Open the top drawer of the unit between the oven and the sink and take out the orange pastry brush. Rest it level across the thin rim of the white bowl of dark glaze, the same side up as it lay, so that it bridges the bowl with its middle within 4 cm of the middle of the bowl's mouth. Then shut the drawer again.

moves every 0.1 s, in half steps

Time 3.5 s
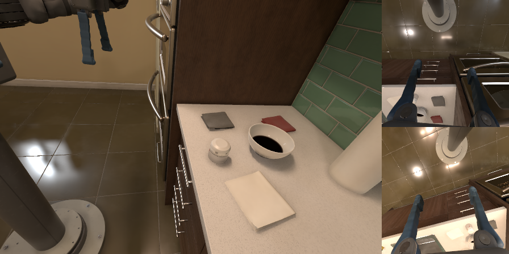C538 R412542310500600500499500600124e394492230 L432553391500600500499500600124e423515469

R500500500500500500495
R514514508507504498500
R536538519516510496488
R561566533527516493500
R579588542536520492492
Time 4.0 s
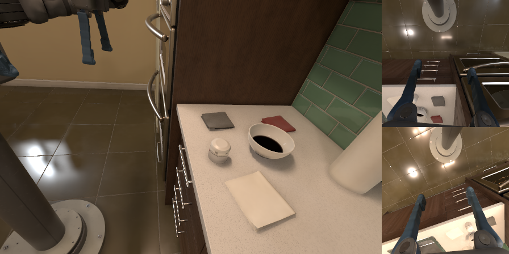C538 R418548314502600508504492600107e396497229 L432553391500600500499500600124e423515469

R590602547540524491500
R597610547543526490493
R599610548545528488500
R597608547545528488492
R596606549546528486500
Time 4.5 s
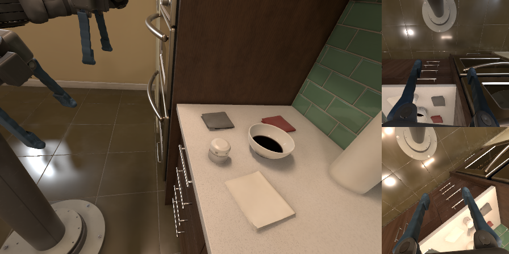C538 R436569323512593535520464591090e399520224 L432553391500600500499500600124e423515469

R597602547546528486493
R599602546546528486500
R602602544545528488492
R603602547545528488500
R600602550546528486493
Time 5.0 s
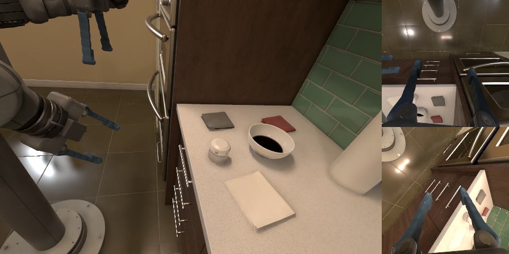C538 R456589332526578557531438572071e397545223 L432553391500600500499500600124e423515469

R597604551546528486500
R597604551546528486493
R596604549546528486500
R595604546546528486492
R595604546546530486500
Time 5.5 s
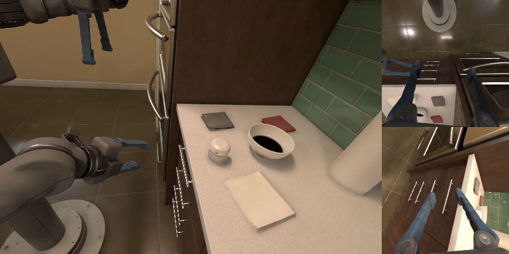C538 R474609342543556571536418544054e393571231 L432553391500600500499500600124e423515469

R595604546546530486493
R597600547545530488500
R595592546545528488500e486600606
R594580542536526490500e497582612
R589568538525520493500e504566616
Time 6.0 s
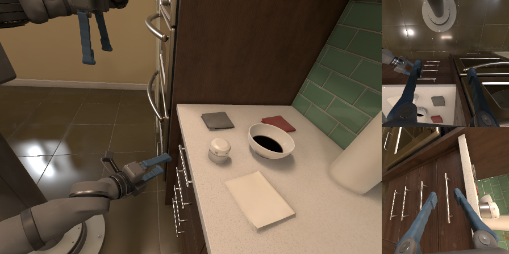C538 R492626351558532575535407512047e390591249 L432553391500600500499500600124e423515469

R586552535e516546615
R583540537507508498503e525526614
R579528538502504499503
R573518536501502498503
R556510529501502498503
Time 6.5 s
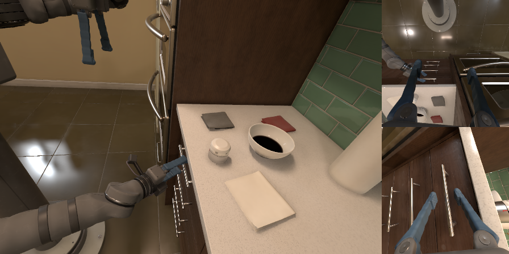C538 R507633358561527574534406507048e395597270 L432553391500600500499500600124e423515469

R534504518500502500503
R516502509500502500496
R505500504500502500460
R502502501500500500460
R500502500500500500460
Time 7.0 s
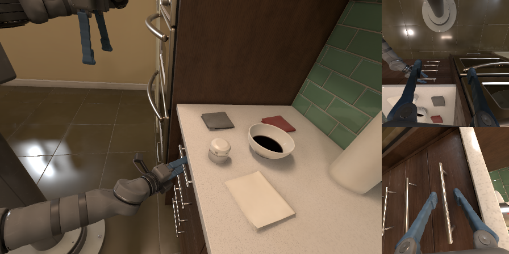C538 R511633360562527574534406506034e397596276 L432553391500600500499500600124e423515469

R500500500500500500460
R500500500500500500479
hold
hold
hold
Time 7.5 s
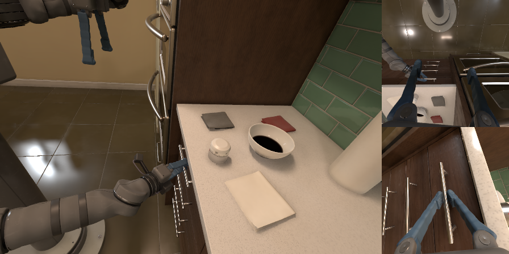C538 R510634360562527574534406507010e397596276 L432553391500600500499500600124e423515469

hold
hold
R502494501
hold
R502492501
hold
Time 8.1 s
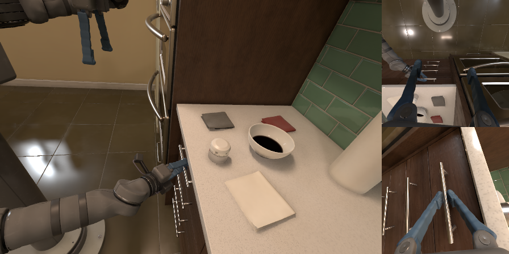C538 R510634360561528574534406507010e397596276 L432553391500600500499500600124e423515469

hold
hold
R473494494 L504510499497488503495
R439494486 L511520499492474506489
R400494479500500500500 L515530498489460509500
R369496472 L517536499487454509483
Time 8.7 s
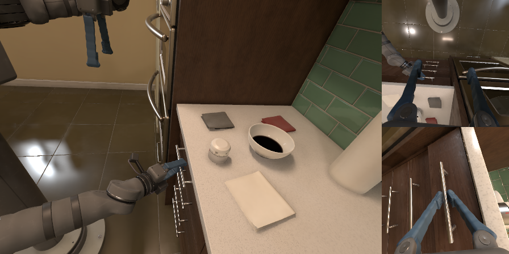C538 R505634359563528573534406507011e394597269 L433555391497600497488503599115e423518471

R352496471 L521540498486450511500
R352498471 L523542498486450511494
R353500469 L524542497486450511500
R353500468 L524540495486450511493
R355502468 L524542495486448511500
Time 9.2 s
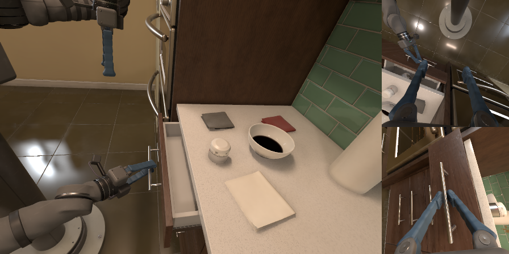C538 R477634353562528574534406507011e374604251 L438563391493599486456509589094e419526475

R356500471 L524542495486448511494
R355500470 L523542494486448511500
R355500470 L524542495486450511494
R355498470 L524542497486450511500
R356496471 L524542497486450511494
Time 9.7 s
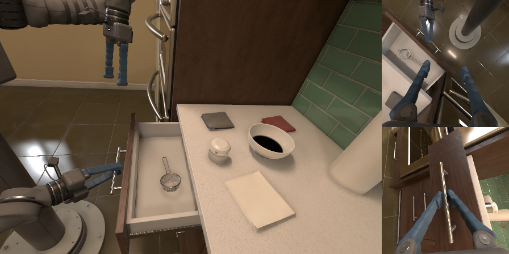C538 R449634348562528573534406507011e346610245 L442572390492596475427512568082e415533479

R358496471 L524542497486450511500
R360496472 L526542497486448511493
R360494474e367470470 L526540497486448511500
R362494474e368462474 L523540498486448511494
R360494474e371452471 L524540497486450511500
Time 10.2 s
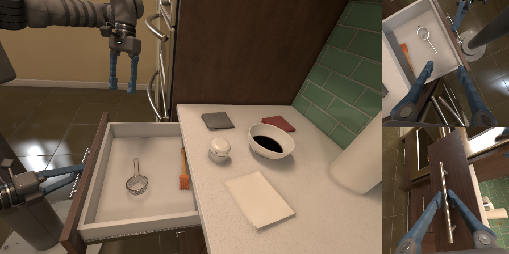C538 R422634343562528573534406507011e320606239 L447580389495593464408510538064e409538483

R360494472e376440468 L524540497486450511496
R374496474e397438468 L521536498487454509500
R396496478e422442469 L517530499490460507500
R434496485e455460476 L511520499493474504500
R465496492e477476485
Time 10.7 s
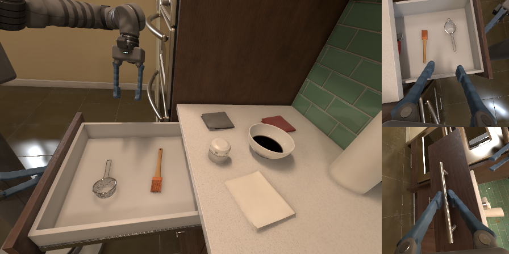C538 R399634338562528573534406507011e301596234 L451587389501590456401506509060e404540485

Re492488491 L502504499
hold
hold
L520526487494494500497
L541554473489490501494
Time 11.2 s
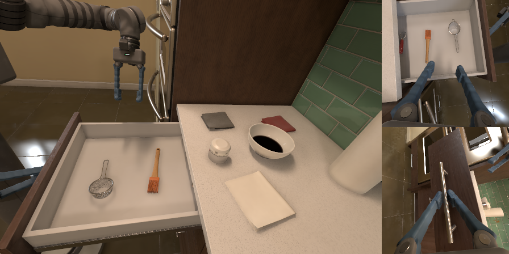C538 R398634338562528573534406507011e300595233 L452589388503589454400506505060e404541486

L565584456482484503500
L582600449480482505490
L587610444476480503500
L590614443477478502500
L588614442477478502491
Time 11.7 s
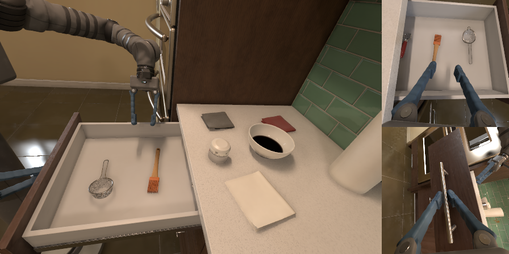C538 R398634338562528574534406507011e300595233 L468608378505582443400502493048e410553479

L585610446477478500496
L574598453479480500500
L559584463484484499500
L538556476490488499500
hold
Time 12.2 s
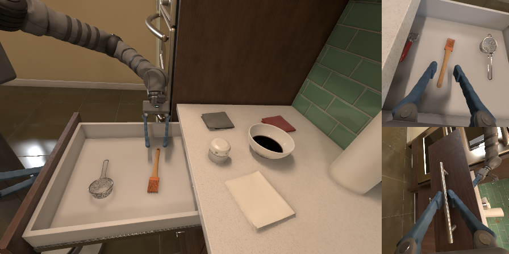C538 R398634338562528574534406507011e300595233 L480625370511575434402499483046e414566470

hold
hold
hold
L500500500
L500504500
L502520494
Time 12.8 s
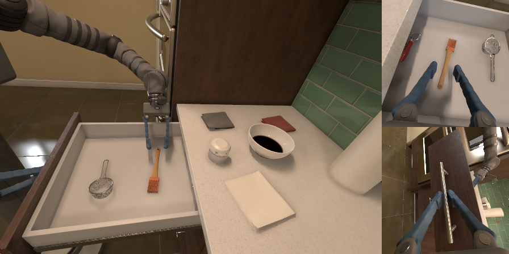C538 R398634338562528574534406507011e300595233 L481626369512574434402500481046e414567470

L501540488
L501558482
L502564480
L501560484
L500548485
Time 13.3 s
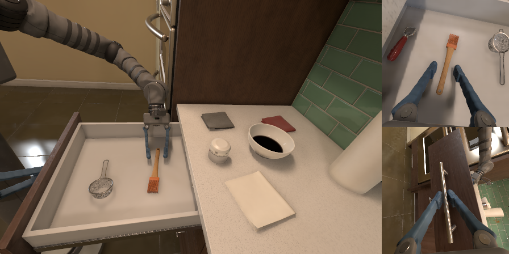C538 R398634338562528574534406507011e300595233 L481637366512574434402500482046e414572466

L500530492500500500500
L499516496
hold
L498502499500500500460
L498502499500500500460
L498502499500500500490
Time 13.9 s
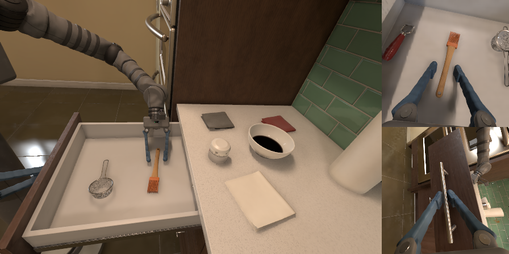C538 R398634338562528574534406507011e300595233 L481639365512574434402500482043e414574464

L498502499500500500490
L500502500500500500463
hold
hold
hold
hold
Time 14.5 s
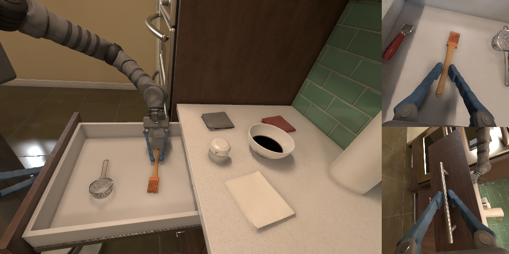C538 R398634338562528574534406507011e300595233 L481639365512574434402500482016e414574464

hold
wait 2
L500470500
L501440498
L501402490
L499382481500496500500
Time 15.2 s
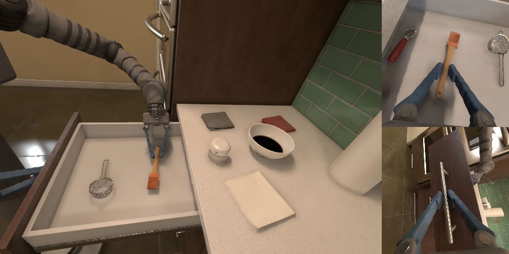C538 R398634338562528574534406507011e300595233 L481633365512574434402500481015e415571466

L500372471500488500500
L501372463500478500500
L501374452499472502500
L499376446499470502500
L498376443498468501500
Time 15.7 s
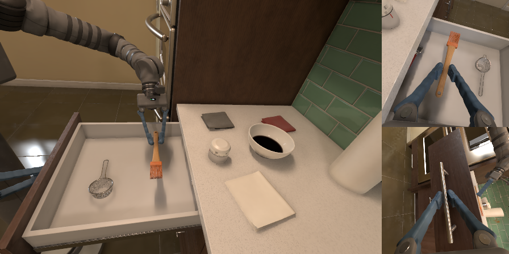C538 R398634338562528574534406507011e300595233 L481608358521575437405500468015e419563466

L495378444498468499500
L498386449498470499500
L500398458500474500500
L502430471500482500500
L500460485
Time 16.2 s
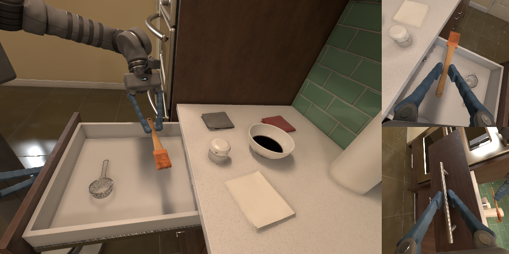C538 R398634338562528574534406507011e300595233 L481587348532574441413500451015e427558460

hold
hold
hold
hold
L536490498500488500500
L574480497500474500500
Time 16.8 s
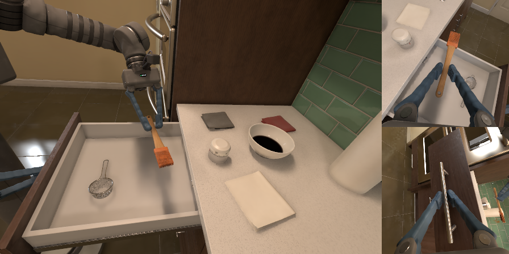C538 R398634338562528574534406507011e300595233 L482585348534574442414500449015e428557459

L613468498500462500500
L635464502500454500500
L646466507501448498500
L649472512501446498500
L650476515501446498500
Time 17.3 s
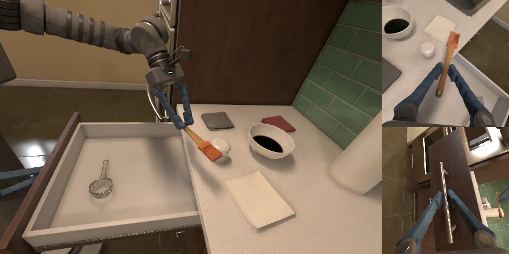C538 R398634338562528574534406507011e300595233 L506579348548575454432499426015e437553448

L651480517501448498500
L653484524501450498500e540466420
L652486530501452498500e539446424
L650490536501454496500e535438423
L648496537501454496500e533434414
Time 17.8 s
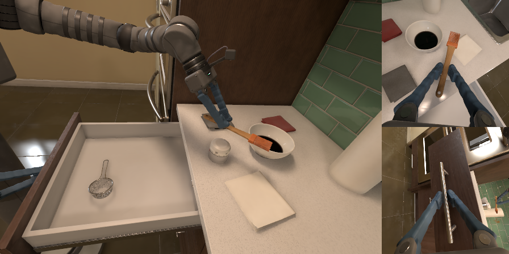C538 R398634338562528574534406507011e300595233 L536576352560575473460499408015e445545432

L647500539501454496500e530444396
L645502540501456496500e525446378
L626504541501462496500e518456376
L600504535501468496500
L563502527
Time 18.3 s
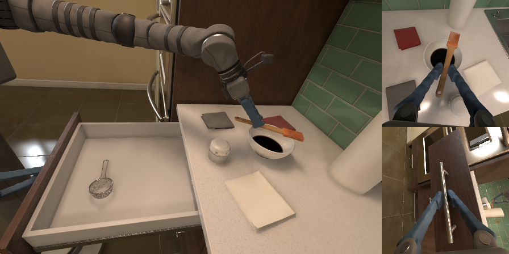C538 R398634338562528574534406507011e300595233 L562577359565575490486499401015e449535410

hold
hold
hold
hold
hold
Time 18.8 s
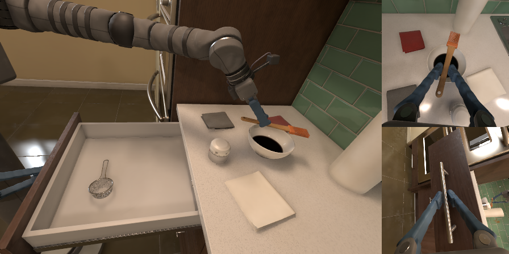C538 R398634338562528574534406507011e300595233 L566577361567574494491500400015e449534405

L502524499
L505544497
L505558497
L506554495500500500525
L503536497
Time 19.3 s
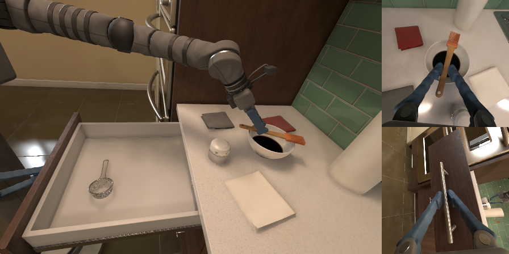C538 R398634338562528574534406507011e300595233 L567585361567574493491500400015e449538402

hold
L501508498
hold
hold
L500500500
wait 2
